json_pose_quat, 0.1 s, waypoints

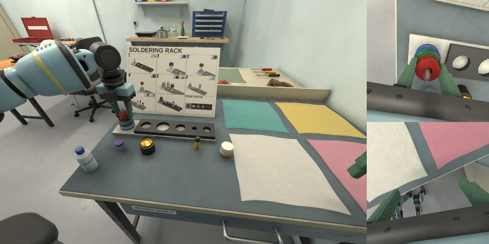R 505 -304 925, 0 0 -100, 0 -100 0, 110. L 569 394 870, 0 0 -100, 17 -98 0, 41. Base. Head 20 38. Camera 240 30 1169, 74 27 -61, 34 -94 0
{"right": {"position": [0.505, -0.304, 0.925], "rotation": [0.000, 1.000, 0.000, 0.000], "gripper": 0.110}, "left": {"position": [0.569, 0.394, 0.870], "rotation": [0.001, 0.996, 0.087, 0.001], "gripper": 0.041}, "base": [0.000, 0.000, 0.000], "head": [0.350, 0.659]}

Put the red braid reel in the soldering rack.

{"left": {"rotation": [0.003, 0.996, 0.084, 0.000], "gripper": 0.056}, "head": [0.358, 0.674]}
